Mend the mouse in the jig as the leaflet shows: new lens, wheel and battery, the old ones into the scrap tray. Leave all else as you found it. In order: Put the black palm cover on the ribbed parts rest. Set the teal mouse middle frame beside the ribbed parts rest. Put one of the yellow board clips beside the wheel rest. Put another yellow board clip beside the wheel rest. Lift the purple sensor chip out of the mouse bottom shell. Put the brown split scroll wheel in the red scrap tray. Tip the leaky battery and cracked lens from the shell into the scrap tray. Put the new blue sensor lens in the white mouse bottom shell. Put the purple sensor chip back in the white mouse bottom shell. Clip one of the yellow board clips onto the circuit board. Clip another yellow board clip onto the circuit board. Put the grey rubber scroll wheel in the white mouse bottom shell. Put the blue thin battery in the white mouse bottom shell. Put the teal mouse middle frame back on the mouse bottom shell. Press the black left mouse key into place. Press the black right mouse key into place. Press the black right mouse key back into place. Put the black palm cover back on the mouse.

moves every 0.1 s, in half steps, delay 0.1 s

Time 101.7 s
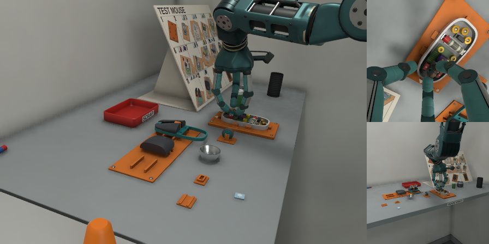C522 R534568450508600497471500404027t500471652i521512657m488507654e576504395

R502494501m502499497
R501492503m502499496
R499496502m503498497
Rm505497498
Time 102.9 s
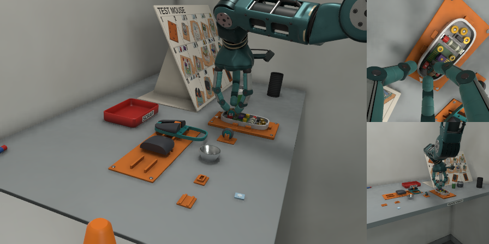C522 R534566450508600498471500404024t500471652i517510657m489507655e576504394

Ri509505499
Ri507504499m492505499
Ri504502498m491505499
Ri502501498m491505499
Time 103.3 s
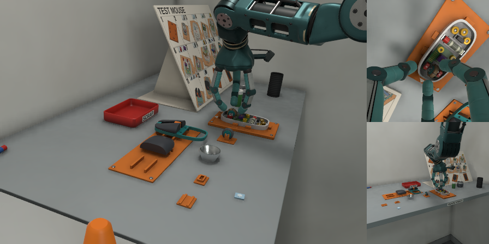C522 R534567450508600498471500404038t500471652i527515656m480511654e576504394

Ri500500498
hold
Ri500500499
hold
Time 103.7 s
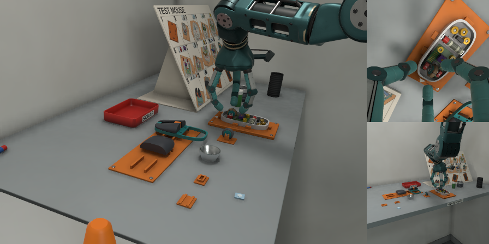C522 R534567450508600498471500404046t500471653i528516653m472516653e576504394

hold
Rt500497501i503502501m497501501
Rt500487503i513508503m487508503
Rt500468504i525514503m471517503
Rt500457502i537521500m466520501
Rt500460497i529517498m468518497
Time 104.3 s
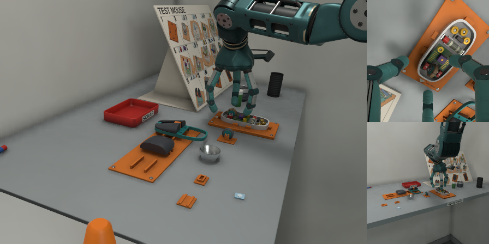C522 R534567450508600498471500404089t500449657i545526656m453527657e576504394

Rt500475495i519511496
Rt500492497i510506497
Rt500497499
hold
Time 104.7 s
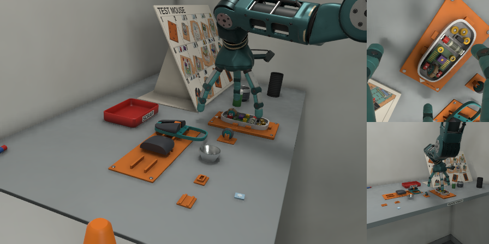C522 R534567450508600498471500404148t500418653i571541653m428542653e576504394

hold
Rt500501500i499500500
R501500498501502503500t500510500i494497500m505497500
R501498496503504505500t500512500i490494500m510494500
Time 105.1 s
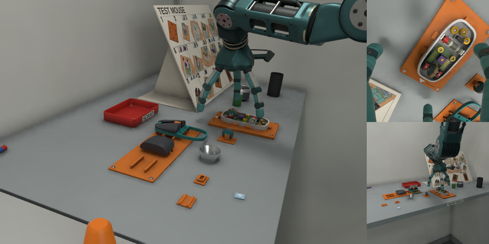C522 R534567450508600498470500404148t500418653i572542653m428542653e576504394

R501498496503506505500t500510499i490495499m509495499
R501498496501506504500t500506499i491495499m508495499
R501500496501506504500t500505500i490494500m509495500
R501500498503506505500t500504500i489494500m510494500
